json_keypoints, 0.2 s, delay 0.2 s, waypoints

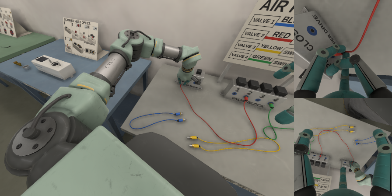R 362 -122 385, 0 0 -100, 0 100 0, 142, tips 0 -82 147, 71 41 147, -71 41 147. L 661 178 60, 33 7 -94, -92 -19 -34, 16, tips 0 -28 101, 9 4 144, -10 3 144. Base. Head 36 49. Camera 87 46 537, 52 39 -76, 59 -80 0
{"right": {"points": [362.3, -121.9, 505.4, 361.8, -202.7, 385.2, 362.3, -40.6, 385.5], "thumb": [0.0, -81.8, 146.7], "index": [70.7, 40.8, 146.7], "middle": [-70.7, 40.8, 146.7]}, "left": {"points": [621.5, 170.0, 172.9, 645.1, 174.5, 54.0, 677.8, 181.2, 66.0], "thumb": [0.0, -27.6, 100.6], "index": [8.8, 3.6, 143.9], "middle": [-9.5, 3.4, 144.1]}, "base": [0.0, 0.0, 0.000], "head": [0.637, 0.860]}

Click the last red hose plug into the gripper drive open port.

{"right": {"points": [363.4, -122.1, 504.3, 363.0, -203.0, 384.2, 363.4, -40.9, 384.4], "index": [70.7, 40.7, 146.8], "middle": [-70.7, 40.7, 146.8]}, "left": {"points": [639.4, 173.4, 174.3, 670.6, 180.1, 58.1, 690.8, 184.2, 65.8], "thumb": [0.0, -28.6, 101.6], "index": [-3.2, -2.1, 139.8], "middle": [3.4, -0.1, 139.2]}, "base": [0.2, 0.0, 0.000]}
